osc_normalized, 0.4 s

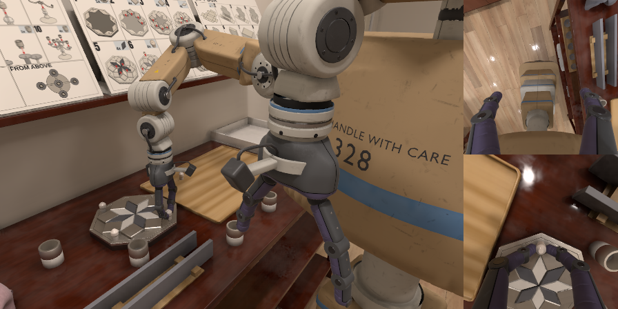R 200 -488 813, -3 4 -100, 79 61 0, 13, tips 0 -15 146, 0 15 147. L 284 -32 1032, 0 0 -100, 0 -100 0, 126, tips 0 75 146, 0 -74 147. Base. Camera 513 140 1276, -59 -70 -40, -77 64 1

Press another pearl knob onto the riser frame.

[0.004, -0.001, -0.029, 0.000, 0.000, 0.000, 1.00, 0.000, 0.000, 0.000, 0.000, 0.000, 0.000, 0.000, 0.000, 0.000, 0.000, 0.000, 0.000, -1.00, 0.000, 0.000, 0.000, 0.000, 0.000, 0.000, 0.000, 0.000, 0.000]
